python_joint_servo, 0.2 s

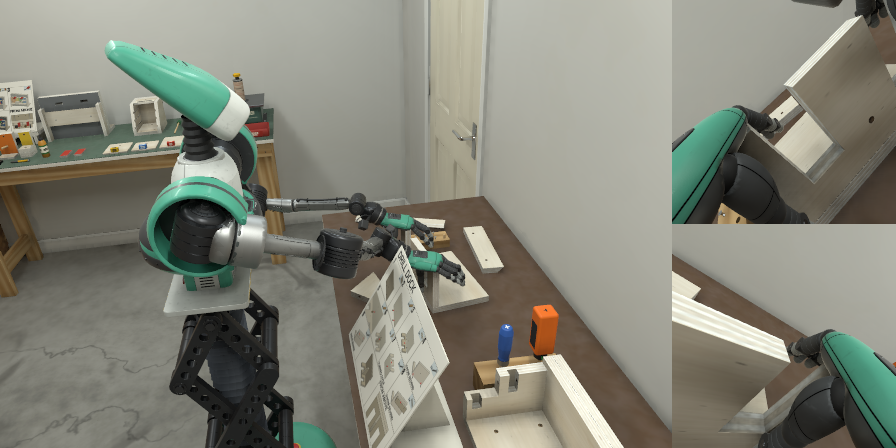R joints 69 -6 -109 59 -164 73 -70, 566 78 77, 36 -8 -93, 90 -23 37, 96, tips 15 -12 123, 21 106 124, 4 106 125, -13 107 122, -28 104 102. L joints 3 36 -11 96 39 -34 -2, 530 279 77, 33 -9 -94, -91 23 -34, 96, tips 15 12 123, 21 -106 124, 4 -106 125, -12 -107 122, -28 -105 102. Torso joints 397. Base. Camera 224 -1152 971, 5 88 -48, 99 -10 -8
right.servo_j([1.196, -0.097, -1.908, 1.031, -2.865, 1.271, -1.218])
right.gripper.move(0.096)
right.move_thumb(0.015, -0.012, 0.123)
right.move_index(0.021, 0.106, 0.124)
right.move_middle(0.004, 0.106, 0.125)
right.move_ring(-0.013, 0.107, 0.122)
right.move_little(-0.028, 0.104, 0.102)
left.servo_j([0.051, 0.636, -0.198, 1.678, 0.673, -0.588, -0.042])
left.gripper.move(0.096)
left.move_thumb(0.015, 0.012, 0.123)
left.move_index(0.021, -0.106, 0.124)
left.move_middle(0.004, -0.106, 0.125)
left.move_ring(-0.012, -0.107, 0.122)
left.move_little(-0.028, -0.105, 0.102)
torso.move(0.397)
base.move(0.000, 0.000, 0.000)

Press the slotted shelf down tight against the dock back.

right.servo_j([1.187, -0.109, -1.911, 1.000, -2.864, 1.254, -1.220])
left.servo_j([0.063, 0.628, -0.221, 1.627, 0.688, -0.557, -0.066])
left.move_thumb(0.015, 0.013, 0.122)
